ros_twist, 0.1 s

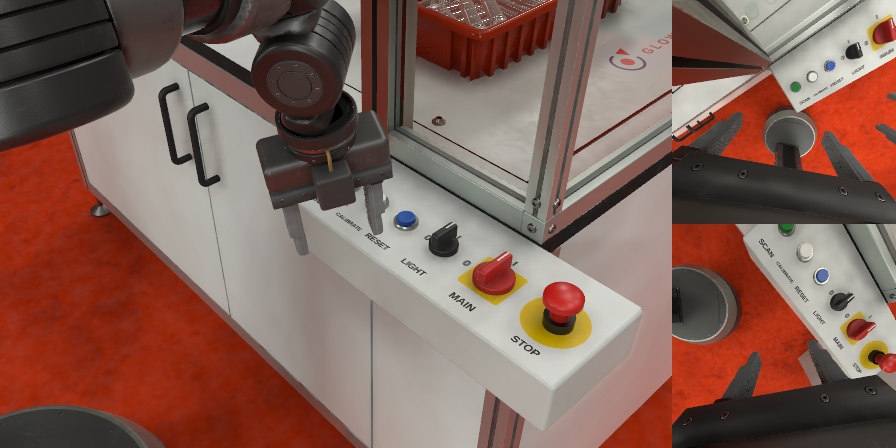R 560 -39 90, 8 15 -99, 95 30 13, 65. L 522 179 186, 0 0 -100, 0 -100 0, 110. Camera 617 -609 573, -8 77 -64, 100 7 -3

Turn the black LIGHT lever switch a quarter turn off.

right_twist: {linear: {x: 0.094, y: 0.066, z: -0.032}, angular: {x: 0.09, y: 0.07, z: -0.64}}
right_gripper: {position: 0.061}
left_twist: {linear: {x: 0.000, y: 0.000, z: 0.000}, angular: {x: 0.00, y: 0.00, z: 0.00}}
left_gripper: {position: 0.110}
